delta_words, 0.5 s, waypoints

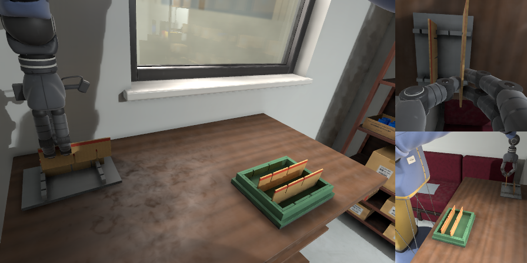R -297 308 440, 0 100 0, 53 0 -85, 0, tips 0 -10 176, 15 11 178, -15 11 177. Camera 447, 5 46 88, 99 -11 0

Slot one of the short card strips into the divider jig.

R right 174 up 45 away 24 tipnear 1 cw 34 tipright 1 open 1t500511495i500492497m500492497
